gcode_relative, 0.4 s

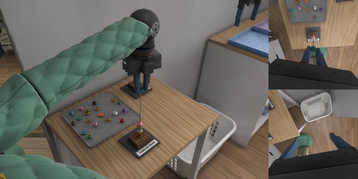R 594 -441 363, 0 0 -100, 0 -100 0, 110. L 573 143 269, 0 0 -100, -21 -98 0, 20. Base. Camera 106 528 712, 64 -49 -60, -60 -80 1

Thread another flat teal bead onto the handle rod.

T2 G91 G1 X0.7 Y0.2 Z-5.1 A0.0 B0.0 C0.0 S17.3
